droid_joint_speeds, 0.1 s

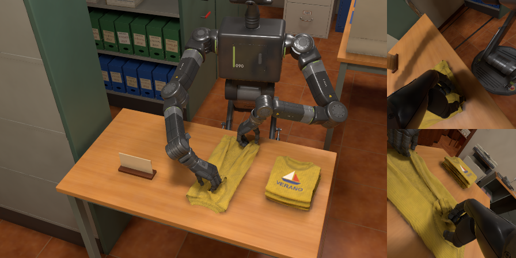R joints 75 13 -65 35 100 -79 -80, 604 -93 35, 0 0 -100, -8 100 0, 29, tips 16 24 124, 20 69 125, 4 68 125, -13 66 122, -28 68 109. L joints 53 30 -65 119 68 -87 -22, 317 47 29, 4 26 -96, 17 95 26, 29, tips 15 -25 124, 21 -69 125, 4 -68 125, -12 -67 121, -28 -68 109. Torso joints 273. Base. Camera 1717 157 1260, -75 -20 -64, -22 98 -5

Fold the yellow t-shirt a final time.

[0.00, 0.00, 0.00, 0.00, 0.00, 0.00, 0.00, 0.73, 0.000, 0.000, 0.000, 0.000, 0.000, 0.000, 0.000, 0.000, 0.000, 0.000, 0.000, 0.000, 0.000, 0.000, 0.000, 0.00, 0.00, 0.00, 0.00, 0.00, 0.00, 0.00, 0.74, 0.005, -0.047, -0.011, 0.000, 0.000, 0.000, 0.000, 0.000, 0.000, 0.000, 0.017, 0.000, 0.005, 0.021, -0.003, 0.000, 0.000, 0.000, 0.00]
